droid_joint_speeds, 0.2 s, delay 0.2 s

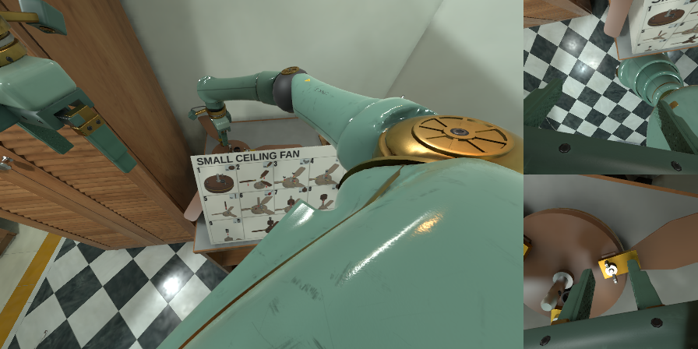R joints 82 32 -95 48 115 -87 -31, 599 -330 890, 0 1 -100, 96 -30 0, 40. L joints 120 12 -89 92 153 -117 58, 404 -4 1208, 0 0 -100, -89 -46 0, 110. Torso joints 370. Base. Head -46 54. Camera 106 -52 1396, 40 -42 -81, -72 -70 0

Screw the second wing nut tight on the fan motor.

[-0.01, 0.00, 0.01, -0.01, 0.00, 0.00, -0.06, 1.00, 0.00, 0.00, 0.00, 0.00, 0.00, 0.00, 0.00, 0.00, 0.000, 0.000, 0.000, 0.00, 0.00, 0.00]
